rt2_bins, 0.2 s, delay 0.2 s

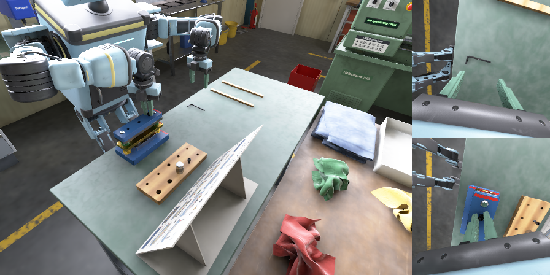R 371 -60 146, -1 1 -100, 86 50 0, 12. L 372 252 152, 0 0 -100, 100 5 0, 70. Base. Camera 975 -494 660, -44 60 -67, 78 62 4

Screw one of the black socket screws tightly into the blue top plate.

0 128 128 128 128 128 39 255 128 128 128 128 128 128 93 128 128 128
